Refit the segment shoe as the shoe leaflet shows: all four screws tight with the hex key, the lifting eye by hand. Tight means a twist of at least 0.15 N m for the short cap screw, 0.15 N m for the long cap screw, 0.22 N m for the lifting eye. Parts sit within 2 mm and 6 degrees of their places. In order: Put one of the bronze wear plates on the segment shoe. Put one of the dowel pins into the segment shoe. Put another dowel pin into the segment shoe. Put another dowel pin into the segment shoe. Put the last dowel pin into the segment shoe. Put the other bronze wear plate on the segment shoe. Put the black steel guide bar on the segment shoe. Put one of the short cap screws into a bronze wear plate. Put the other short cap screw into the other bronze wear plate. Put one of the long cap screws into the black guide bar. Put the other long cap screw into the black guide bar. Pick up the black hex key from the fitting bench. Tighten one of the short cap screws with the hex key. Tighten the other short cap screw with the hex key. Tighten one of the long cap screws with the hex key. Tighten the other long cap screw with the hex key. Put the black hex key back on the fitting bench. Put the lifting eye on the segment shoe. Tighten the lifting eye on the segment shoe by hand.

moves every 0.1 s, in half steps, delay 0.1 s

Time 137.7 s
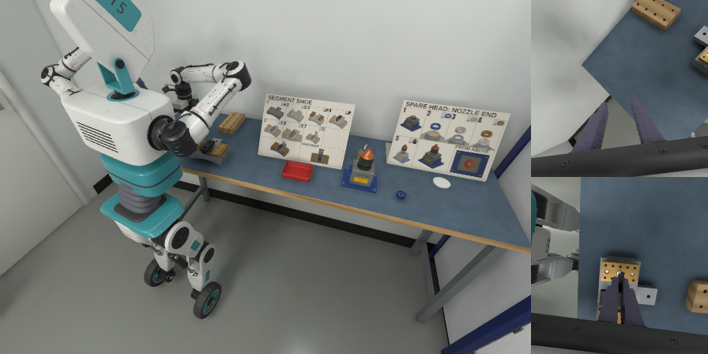C542 R414665519500600500534500594005e477585481 L350628564520591537555521419044e272605532

hold
R499512498
R497522499e499504503
R497522499e495500503
R500516500e498500501
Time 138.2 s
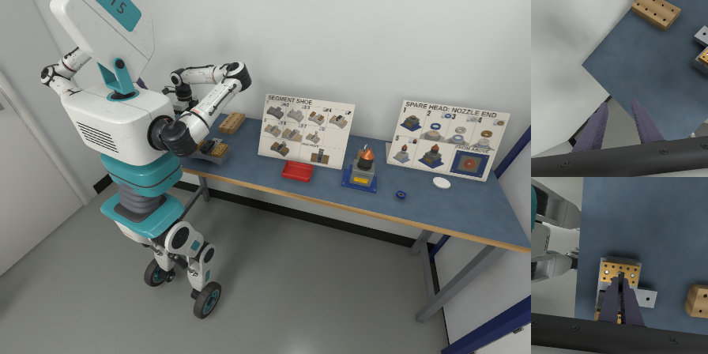C542 R414667519500600500532500595005e477585482 L350628564520591537555521419044e272605532

Re503506501
hold
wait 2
R502508499
R502504499
R502502499500500500500
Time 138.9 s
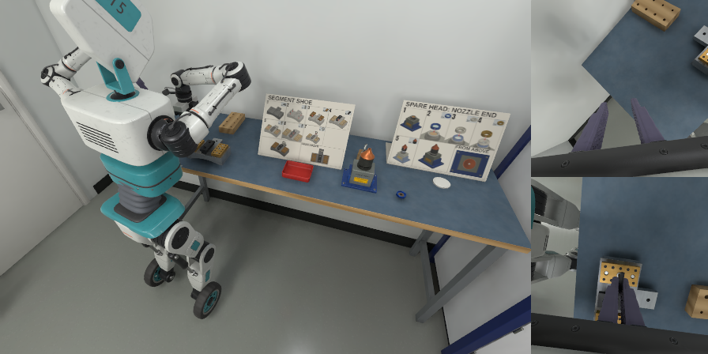C542 R414668519500600500532500595005e477585481 L350628564520591537555521419044e272605532

hold
R500502500
R498502501
hold
R497502499
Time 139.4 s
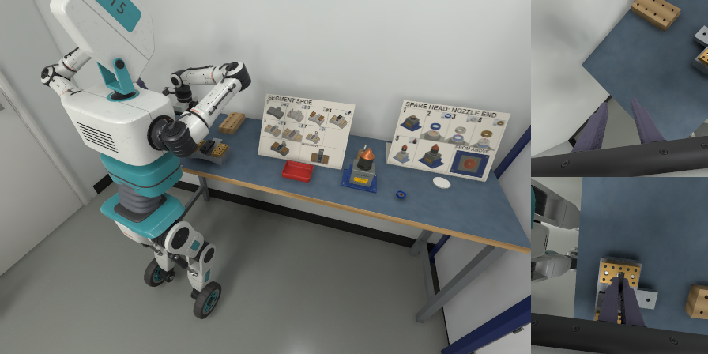C542 R414668519500600500532500595005e477585482 L350628564520591537555521419044e272605532

R499502498
R501502497
hold
R503502498
R503502501
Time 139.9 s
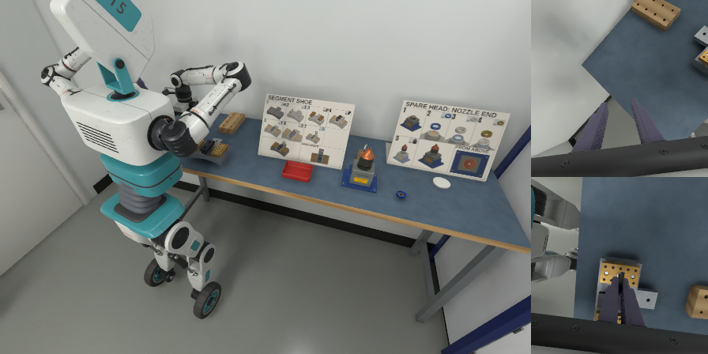C542 R414668518500600501532500595005e477585481 L350628564520591537555521419044e272605532

R501502502500498500500
R501502502500484500500
R498504501500476500500
R498504501500512500500
R497504499500546500500
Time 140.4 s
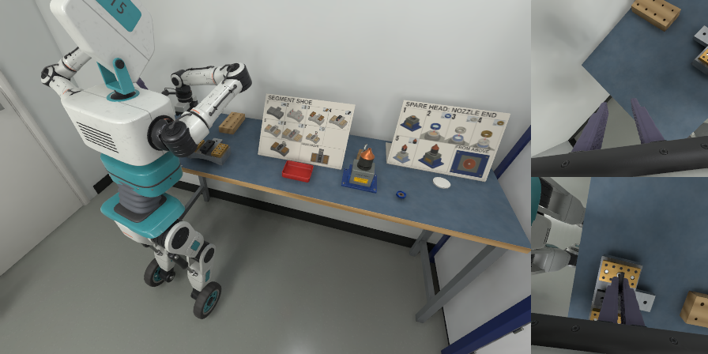C542 R414668519500600500524500597005e478586481 L350628564520591537555521419044e272605532

R500506500500524500500e497494499
R500508500500488500500
R500508500500482500500
hold
hold
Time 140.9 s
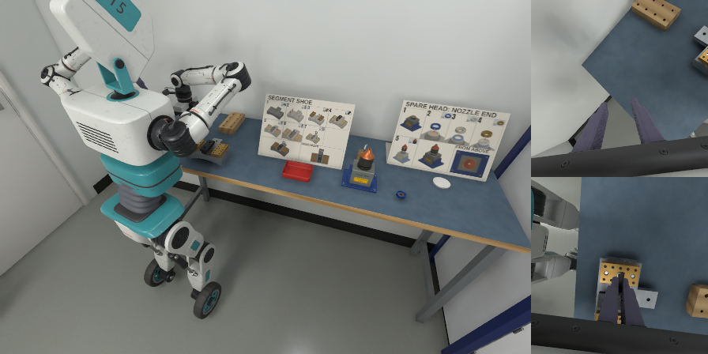C542 R414668519500600500533500595005e477585481 L350628564520591537555521419044e272605532

R499506498
R499502498
hold
R502502499
hold
R501502502
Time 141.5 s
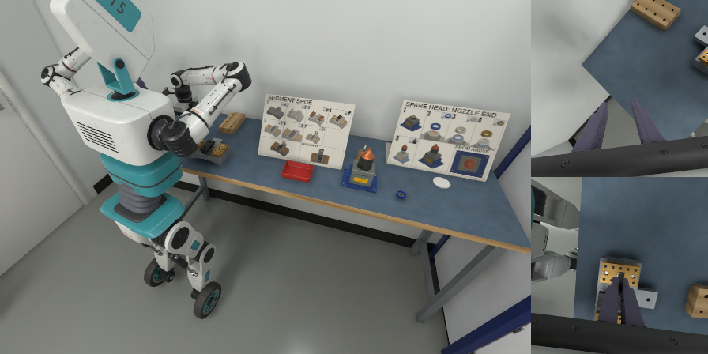C542 R414668518500600501533499595005e477585481 L350628564520591537555521419044e272605532

R499502503
R498502504
R497502502
R496502501
R496502498
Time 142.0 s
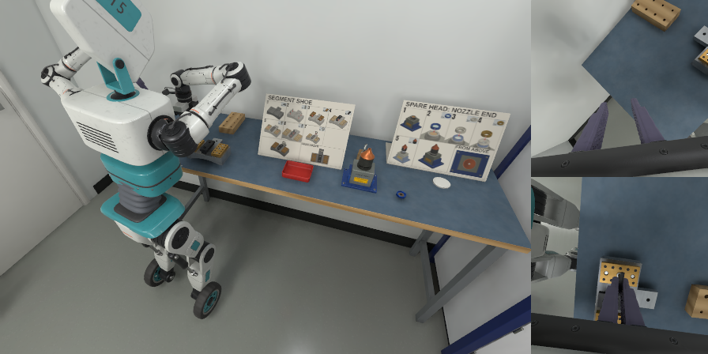C542 R414668519500600500533500595005e477585482 L350628564520591537555521419044e272605532

R499502496
R503502498
R504502499
R506502501
R503502505
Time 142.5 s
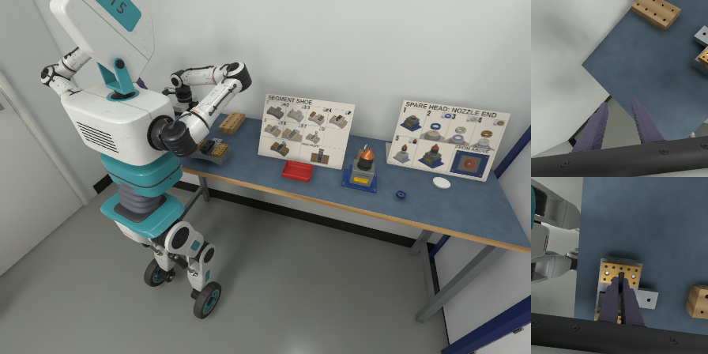C542 R414668518500600500532500595005e478585481 L350628564520591537555521419044e272605532

R500502507
R496502505
R494502502
R493502500
R493500497
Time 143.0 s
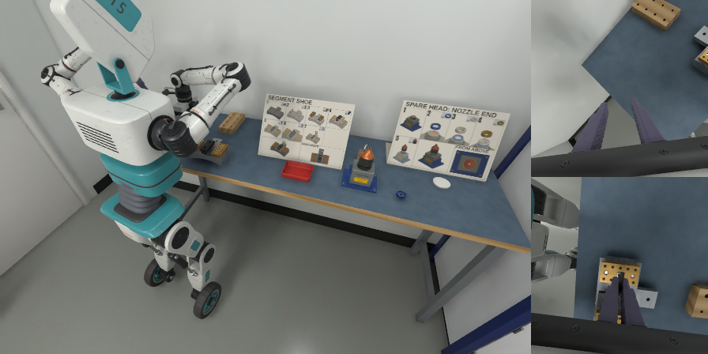C542 R414668519501600500533500594005e477586482 L350628564520591537555521419044e272605532

R497500495
R501502494
R502502496499496503500
R502502499498482501500
R498502501497478499500
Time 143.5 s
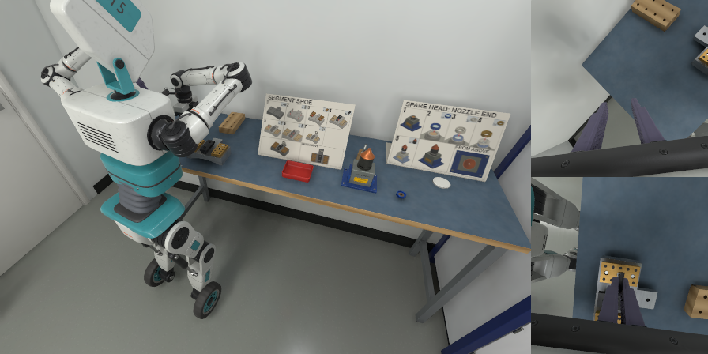C542 R414668518500600501530499595005e478586481 L350628564520591537555521419044e272605532

R498504501497512499500e492494503
R498504501498546501500
R497504499500524500500
R497506499500488500500
R499506498498482501500
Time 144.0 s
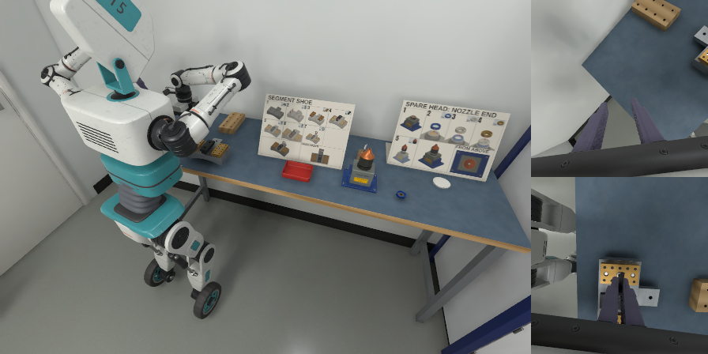C542 R414668519501600500538499593005e477585481 L350628564520591537555521419044e272605532

hold
hold
R499504498
R497502499500502500500
R497502499500516500500
R500502500499530503500
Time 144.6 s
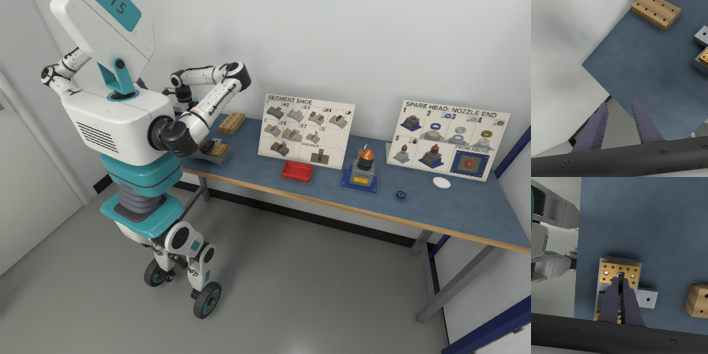C542 R414668519501600500534499594005e477585482 L350628564520591537555521419044e272605532

R500502500499536503500
R498500501500538500500e496488498
R497498499500538500500
R498498501500538500500
R500498500500538500500
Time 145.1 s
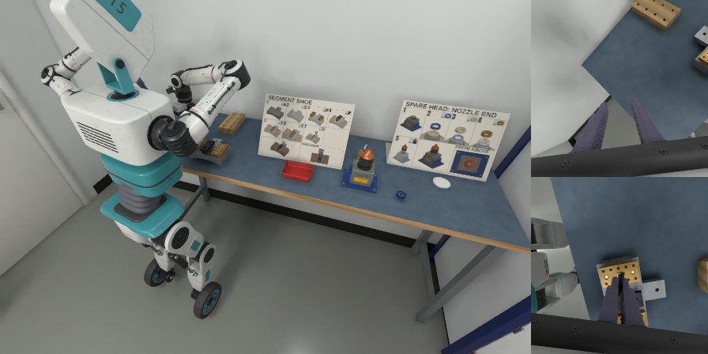C542 R414668519500600500564500577005e477584481 L350628565520591537555521419044e272605532

R500498500500538500500
R500498500501536502500e495486496
R500498500501536502500
R500498500500538500500
R498498501500538500500
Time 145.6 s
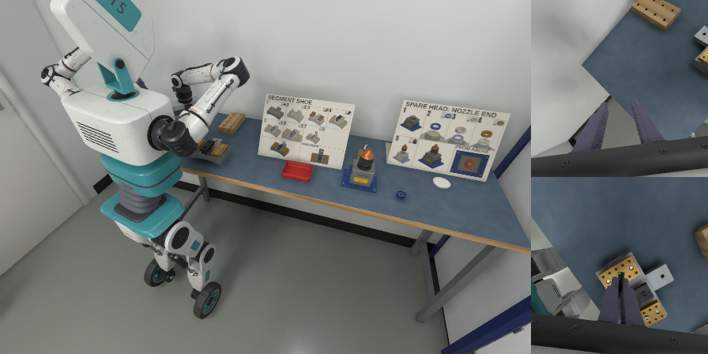C542 R414668519500600501587500549005e476581480 L350628564520591537555521419044e272605532

R500498500500536500500
R500498500500536500500
R500498500500536500500
R500500500500534500500e495488496
R500502500500522500500
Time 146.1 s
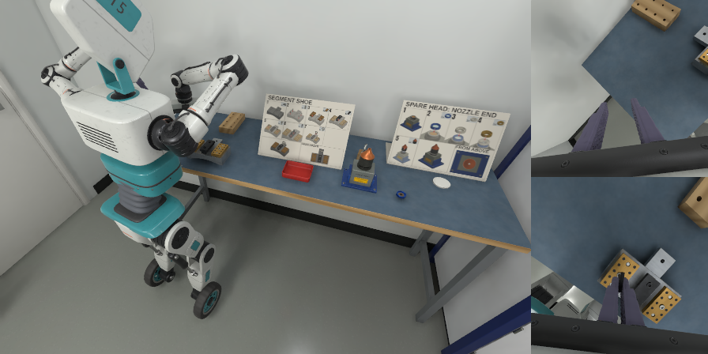C542 R414668519500600500599500516005e475579480 L350628565520591537555521419044e272605532

R500504500
hold
R500504500
hold
hold
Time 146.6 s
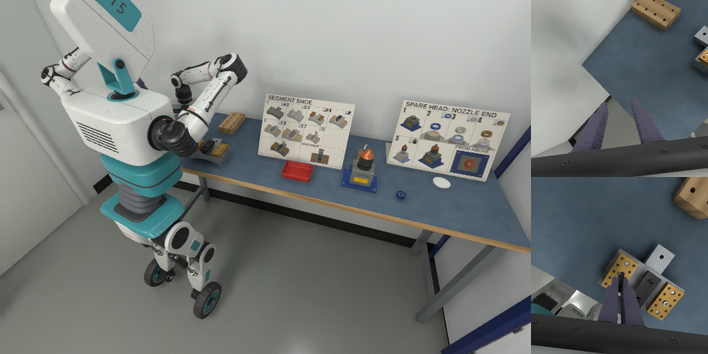C542 R414669519500600500600500510005e474578480 L350628564520591537555521419044e273605532

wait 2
R500500500499540503500
R500500500499578503500e491480494
R500500500500592500500
R500500500499592498500
R500500500500592500500e481472494
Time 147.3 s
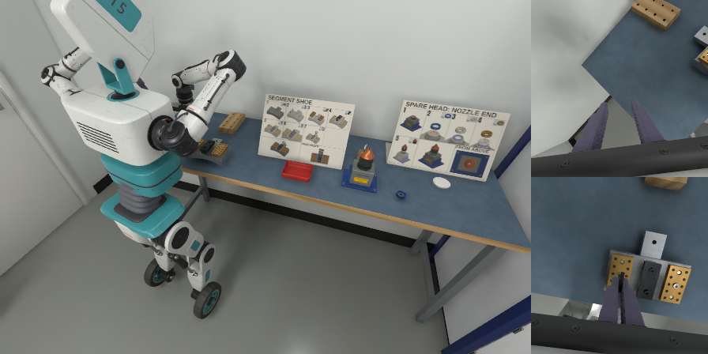C542 R414669519500600500593500463005e472575479 L350628564520591537555521419044e273605532

R502500499500592500500
R501500497500592500500
R501500497500594500500e477472491
R499500498500594500500
R499498498500586500500
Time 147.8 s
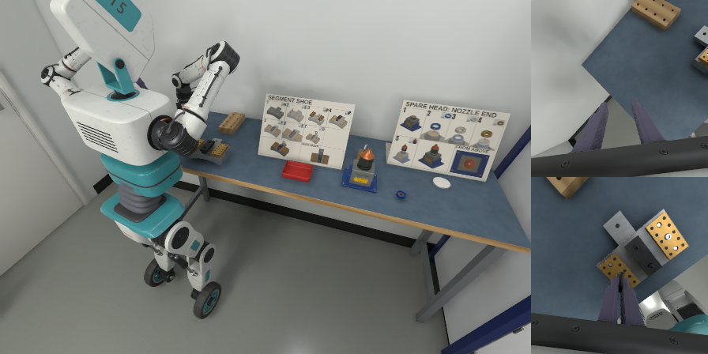C542 R414669519500600500531500405005e467567477 L350628565520591537555521419044e272605532

R500492500500552500500
R500484500500510500500
R500486500500458500500e510506500
R500496500500414500500e522522507
R500502500500396500500
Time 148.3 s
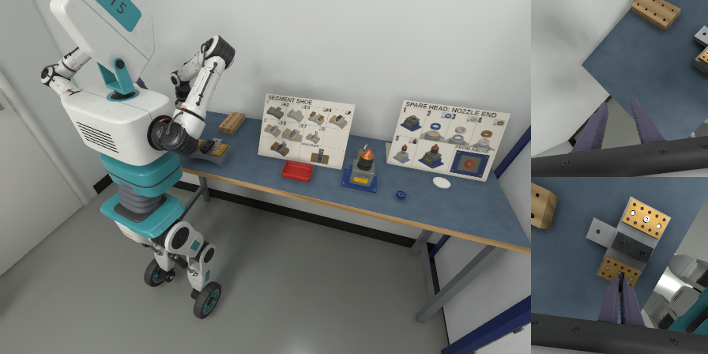C542 R414666518500600501504501400005e465564476 L350628564520591537555521419044e272605532

R501500502499394498500
R500500500499394498500e520530511
R500500500500394500500
R500500500500394500500e517528508
R500500500500392500500
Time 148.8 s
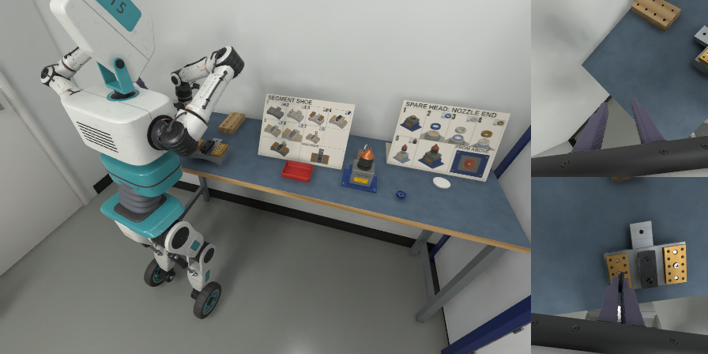C542 R414667518500600500581500441005e472573478 L350628565520591537555521419044e272605532

R498500501500392500500e512526506
R498500501500394500500
R500500500502394499500
R500500500502394499500e509522506
R500500500500394500500
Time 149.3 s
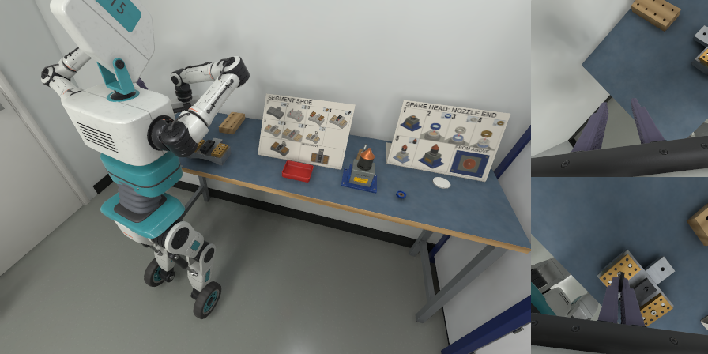C542 R414667519500600500588500547005e476581480 L350628565520591537555521419044e272605532

R500500500500392500500e506522505
R500502500500392500500
R499500498500394500500
R500500500502394499500e505518504
R500500500502392499500
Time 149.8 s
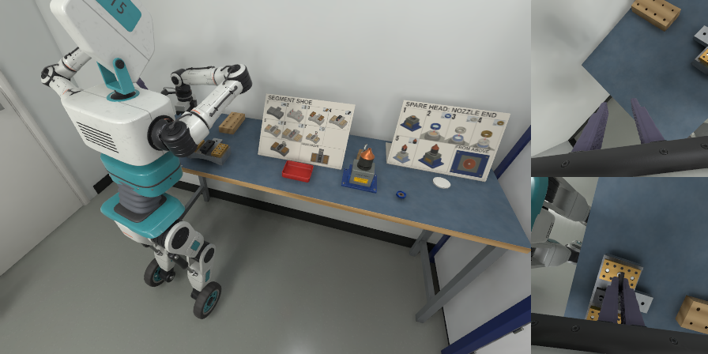C542 R414667518500600500506500600005e478588482 L350628564520591537555521419044e272605532

R499500498500392500500e502514503
R501500497500394500500
R502500499500394500500
R500500500500394500500e504516502
R500500500500394500500
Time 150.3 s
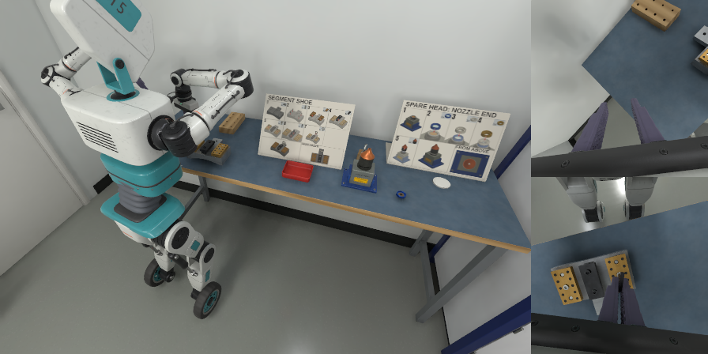C542 R414667518500600500418500557005e480593482 L350628564520591537555521419044e272605532

R500500500500392500500
R500500500500392500500e501510502
R501500502500400500500
R500504500500438500500
R500508500
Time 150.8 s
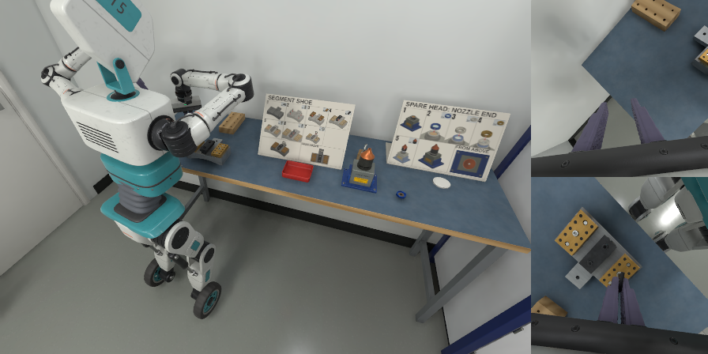C542 R414667518500600500408500462005e480596483 L350628564520591537555521419044e272605532

R500510500
R500510500500500500500
hold
hold
R500504500
R500502500
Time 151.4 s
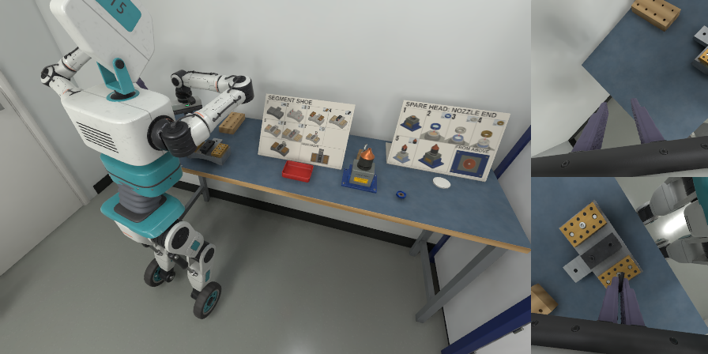C542 R414668518500600500411500454005e480598483 L350628564520591537555521419044e272605532

R502502499
hold
R502504499
R500508500
hold
hold
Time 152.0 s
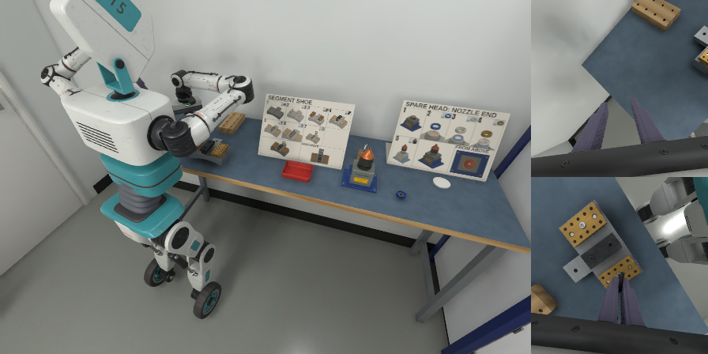C542 R414668518500600500411500454005e480598483 L350628564520591537555521419044e272605532

R500506500
R503502501
R501502502
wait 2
R497500499
R498500497
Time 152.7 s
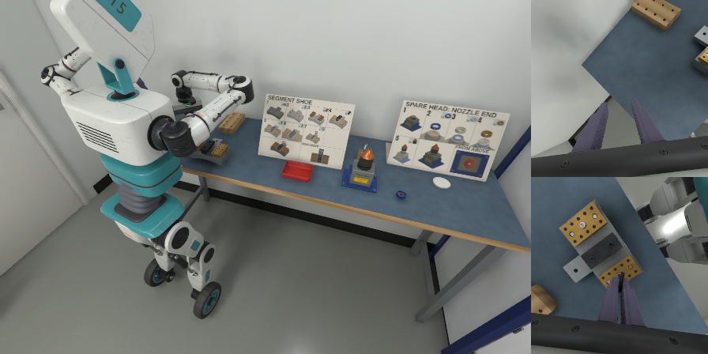C542 R414668519500600500411500454005e480598483 L350628564520591537555521419044e273605532

hold
R501500497
R502500496
R503500498
R503500501
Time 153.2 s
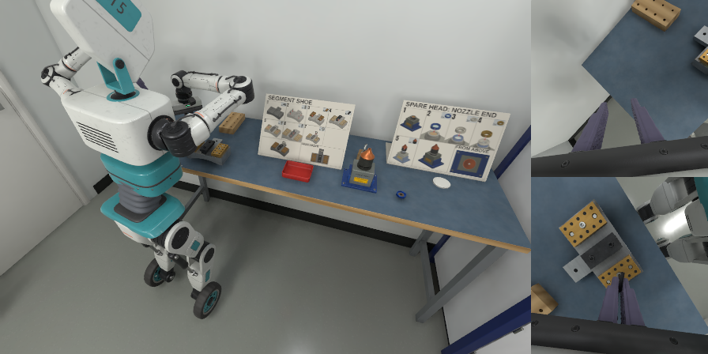C542 R414668518500600501411500454005e481598483 L350628565520591537555521419044e272605532

R501500502
R499500503
R500502500
R499504498
hold
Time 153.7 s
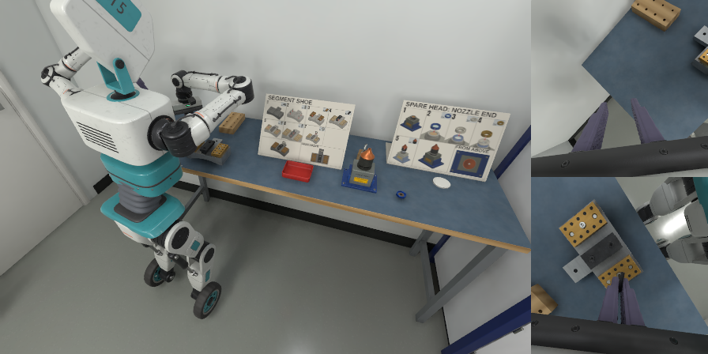C542 R414668519500600500411500454005e480598483 L350628564520591537555521419044e272605532

hold
hold
R499500498500544500500
R499500498500590500500e499486498
R499500498500606500500
R499502498498606501500e496482498
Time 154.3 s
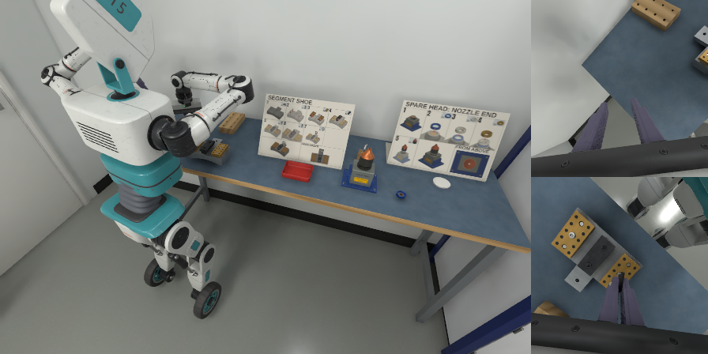C542 R414669518500600500401500485005e480597483 L350628565520591537555521419044e272605532

R499502498498606501500
R499500498498608501500
R497500499500608500500
R497500499500606500500e494482499
R498500501498606501500
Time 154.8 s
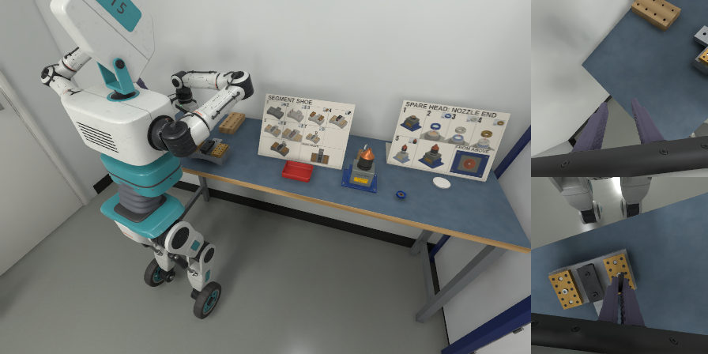C542 R414669518500600501436500577005e479593483 L350628565520591537555521419044e272605532

R498500501498608501500e496484498
R498500501500608500500
R500500500501600502500e495480496
R500500500499562503500
hold
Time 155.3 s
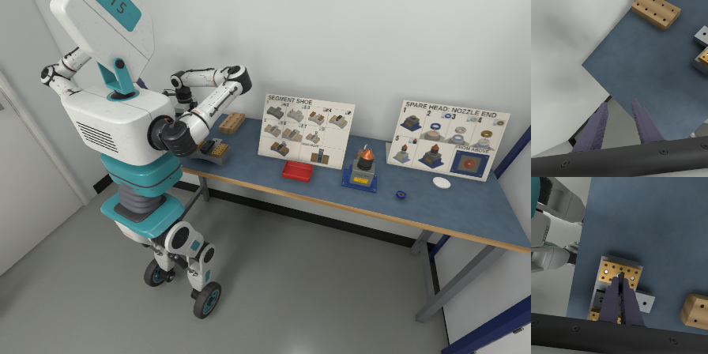C542 R414669519501600500530499596005e478588482 L350628564520591537555521419044e272605532

R498500501500502500500
hold
hold
R500500500501500502540
R500500500501500502540
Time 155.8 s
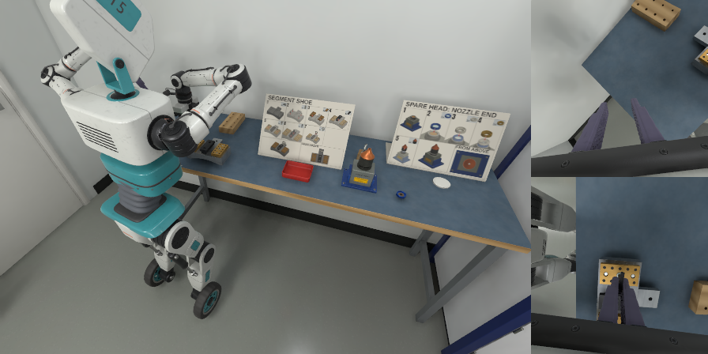C542 R414669519501600500538500592005e477587482 L350628564520591537555521419044e272605532

R498500501500500500540
R500500500498500501540
R500500500498500501529
R500500500500500500500
hold
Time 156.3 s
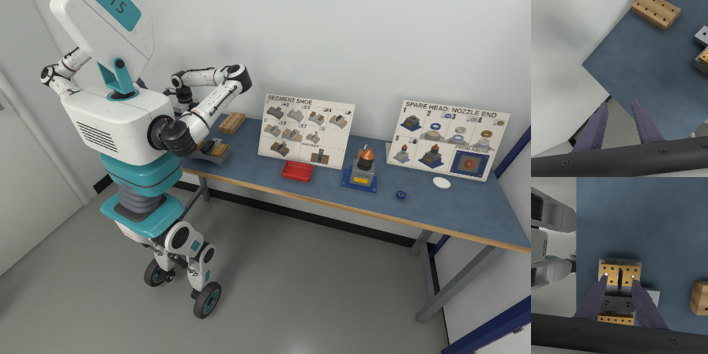C542 R414669519500600500538500592053e478588482 L350628565520591537555521419044e272605532

hold
R502496499
R502480499
R501466502
R494476519
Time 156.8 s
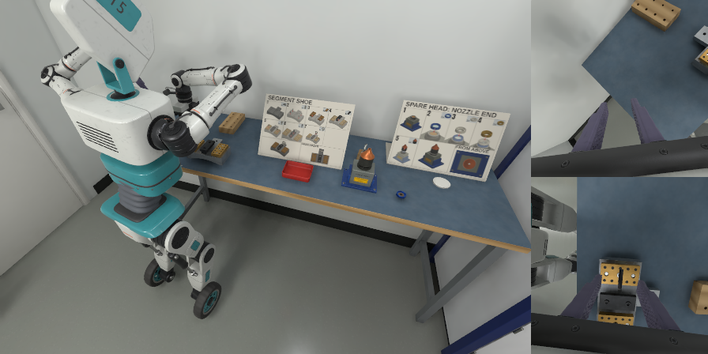C542 R414667518500600500538500593066e478587482 L350628565520591537555521419044e272605532

R486492539
R482500544500498500500
R482500541
R496500539
R510500536
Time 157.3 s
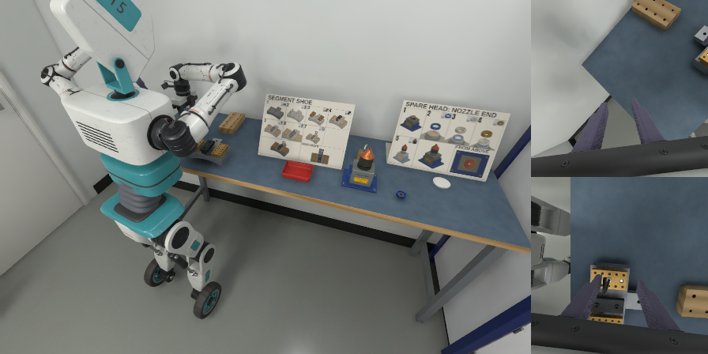C542 R410664527500600500537500593066e472587486 L350628565520591537555521419044e272605532

R528502530500498500500e503500498
R538500520
R550500502
R556500483
R545500469502498499500
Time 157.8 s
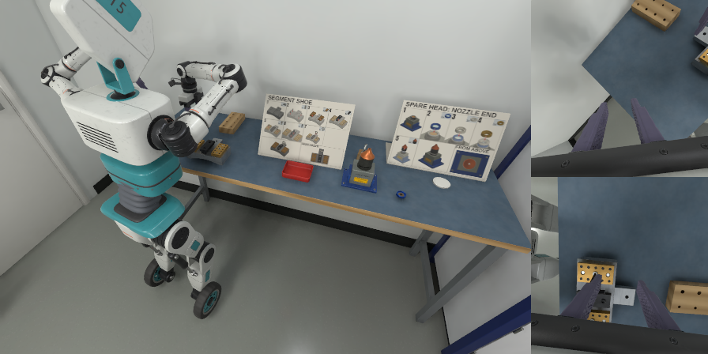C542 R418664533500600500536500593066e475588484 L350628565520591537555521419044e272605532

R524500461
R504500461500498500500
R488500462
R474500469
R462500480497498499500e479488512
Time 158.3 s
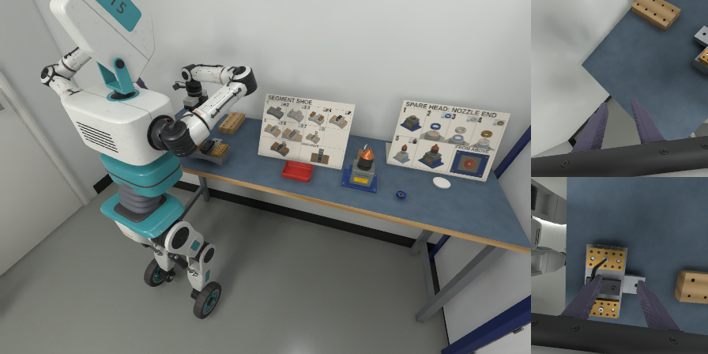C542 R423664524500600501535499594066e483588478 L350628565520591537555521419044e272605532

R448500499
R444500517
R454500529
R473500538501498502500
R493500539
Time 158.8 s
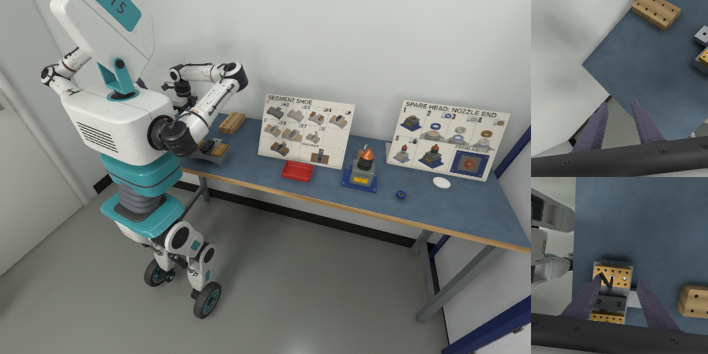C542 R411664525500600499534500594066e473587485 L350628565520591537555521419044e272605532

R509500538
R524500532
R536500521502498499500
R551500504e531494478
R557500485
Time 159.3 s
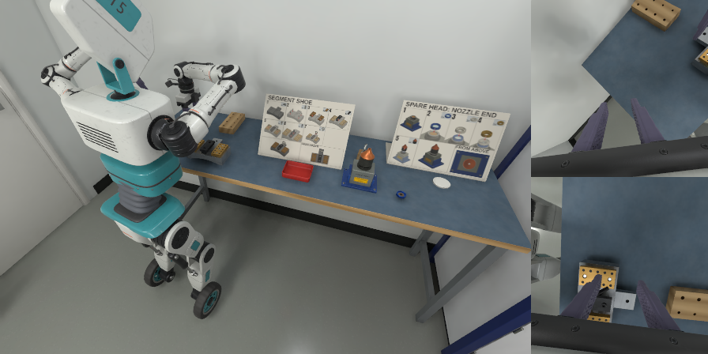C542 R413664533500600500533500594066e472589486 L350628564520591537555521419044e272605532

R546500471500498500500
R528500464
R507500461
R490500461
R476500468499498498500
